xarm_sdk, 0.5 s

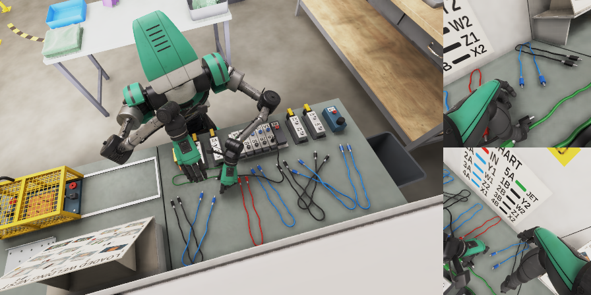R 549 -58 290, 0 0 -100, 100 0 0, 96, tips 15 -12 123, 21 106 124, 4 106 125, -13 107 122, -28 104 102. L 565 -3 17, -13 -31 -94, -93 38 0, 44, tips 15 -6 120, 15 -87 121, 7 -44 75, -10 -40 66, -22 -39 60. Base. Camera 883 -40 992, -45 11 -89, 41 91 -9
right.set_servo_cartesian([548.9, -58.0, 290.0, -180.0, 0.0, 90.0])
right.set_gripper_position(850)
right.move_thumb(14.9, -12.0, 123.1)
right.move_index(21.1, 105.6, 124.2)
right.move_middle(3.9, 106.2, 125.3)
right.move_ring(-12.5, 106.7, 121.6)
right.move_little(-28.2, 104.3, 102.2)
left.set_servo_cartesian([565.1, -3.4, 16.6, 179.9, -19.6, -112.1])
left.set_gripper_position(389)
left.move_thumb(15.1, -6.3, 120.1)
left.move_index(14.7, -86.8, 120.8)
left.move_middle(6.5, -43.7, 74.5)
left.move_ring(-9.9, -40.0, 65.7)
left.move_little(-21.6, -38.8, 59.8)
base.move(0.0, 0.0, 0.0)

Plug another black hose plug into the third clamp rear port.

right.set_servo_cartesian([549.0, -58.1, 289.9, -180.0, 0.0, 90.0])
left.set_servo_cartesian([583.2, -12.9, 14.2, 180.0, -19.6, -112.1])
left.set_gripper_position(392)
left.move_thumb(15.2, -6.6, 120.4)
left.move_index(14.7, -87.5, 121.6)
left.move_middle(6.6, -43.9, 73.8)
left.move_ring(-9.9, -40.0, 65.8)
left.move_little(-21.5, -38.8, 59.9)
base.move(-0.1, 0.1, 0.0)
